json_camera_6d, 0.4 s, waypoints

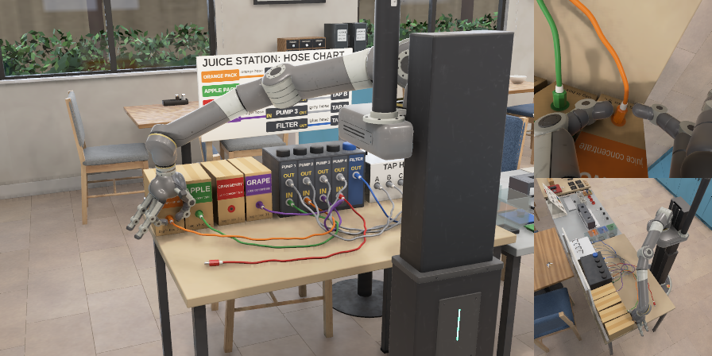R -301 138 1837, 2 89 46, -82 28 -50, 27, tips 0 -26 158, 30 125 157, 0 24 160, -30 125 157. Base. Camera 1508, -2 -96 -29
{"arm": {"position": [-0.301, 0.138, 1.837], "rotation": [0.575, 0.365, -0.732, -0.818, 0.276, -0.505], "gripper": 0.027, "thumb": [0.000, -0.026, 0.158], "index": [0.030, 0.125, 0.157], "middle": [0.000, 0.024, 0.160], "ring": [-0.030, 0.125, 0.157]}, "base": [0.000, 0.000, 0.000]}

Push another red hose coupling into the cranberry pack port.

{"arm": {"position": [-0.293, 0.114, 1.810], "rotation": [0.574, 0.368, -0.732, -0.819, 0.266, -0.508], "gripper": 0.026, "thumb": [0.000, -0.026, 0.158], "index": [0.030, 0.124, 0.157], "middle": [0.000, 0.024, 0.160], "ring": [-0.030, 0.125, 0.157]}, "base": [0.000, 0.000, 0.000]}
